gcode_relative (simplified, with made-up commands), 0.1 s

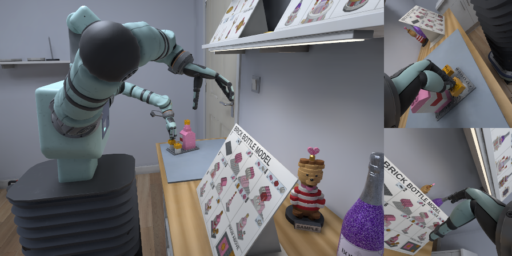R 412 -265 383, 16 -27 -95, 93 -27 24, 81, tips 13 -10 103, 18 89 104, 3 89 105. L 365 348 75, 0 1 -100, -33 94 1, 0, tips 12 -41 103, 18 -39 105, 4 -39 103. Base. Camera 228 -883 504, 19 94 -29, 98 -20 -2

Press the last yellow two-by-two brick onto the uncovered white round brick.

T1 G91 G1 X0.2 Y0.4 Z0.2
T2 G91 G1 X0.2 Y0.4 Z2.6 A0.0 B0.0 C0.0 S0.1
